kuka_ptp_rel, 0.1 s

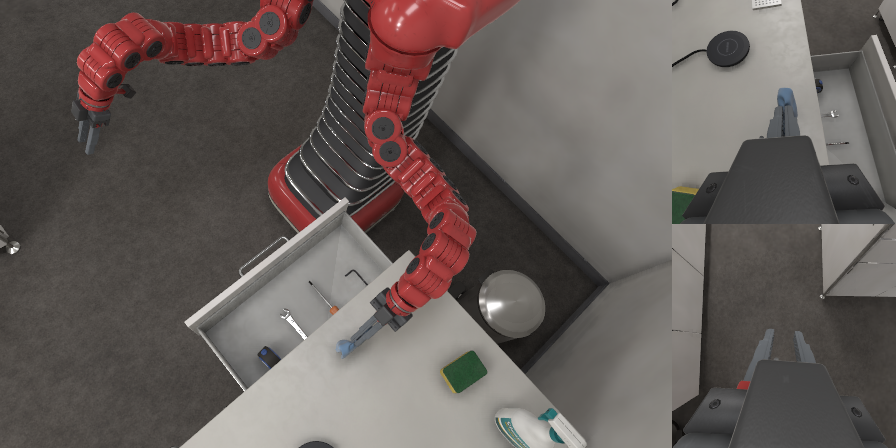R joints -19 17 29 22 45 -37 14, 727 -222 297, 50 -4 -87, -8 -100 0, 29. L joints 39 14 29 23 84 -33 -26, 531 555 287, 67 -1 -74, -1 -100 0, 2. Torso joints 639. Camera 739 561 1395, -29 -21 -93, -75 66 9

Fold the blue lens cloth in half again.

L: PTP_REL {A1 -0.06, A2 -0.04, A3 0.07, A4 -0.01, A5 -0.31, A6 0.12, A7 -0.51}
L: GRIP(0.0)
